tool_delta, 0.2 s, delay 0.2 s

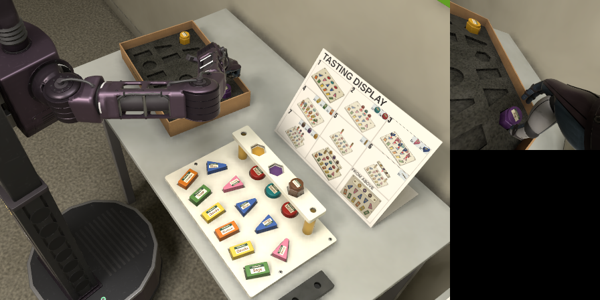R 3 1035 1105, 0 100 0, 53 0 85, 50, tips 13 8 105, 20 71 106, 6 71 105, -9 34 56, -18 33 50. Base. Camera 1119, 0 78 62, 100 0 0

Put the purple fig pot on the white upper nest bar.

R499500503500500500499t500499500i500500500m500500500l500500500 B500500500
